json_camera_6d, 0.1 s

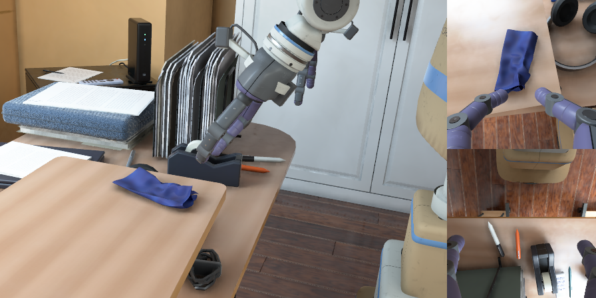R 165 -120 1128, -7 93 35, -29 32 -90, 126, tips 0 -74 146, 0 74 147. L -15 0 727, -57 75 35, 33 -17 93, 30, tips 0 24 146, 0 -23 146. Camera 1222, 7 -93 -35
{"right": {"position": [0.165, -0.120, 1.128], "rotation": [0.953, 0.164, -0.253, -0.294, 0.317, -0.902], "gripper": 0.126, "thumb": [0.000, -0.074, 0.146], "index": [0.000, 0.074, 0.147]}, "left": {"position": [-0.015, 0.000, 0.727], "rotation": [-0.751, -0.644, 0.149, 0.333, -0.175, 0.926], "gripper": 0.030, "thumb": [0.000, 0.024, 0.146], "index": [0.000, -0.023, 0.146]}}

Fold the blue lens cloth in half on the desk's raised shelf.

{"right": {"position": [0.165, -0.120, 1.127], "rotation": [0.953, 0.166, -0.253, -0.294, 0.317, -0.902], "gripper": 0.126, "thumb": [0.000, -0.074, 0.146], "index": [0.000, 0.074, 0.147]}, "left": {"position": [-0.015, -0.008, 0.724], "rotation": [-0.752, -0.643, 0.146, 0.333, -0.179, 0.926], "gripper": 0.045, "thumb": [0.000, 0.034, 0.146], "index": [0.000, -0.034, 0.146]}}
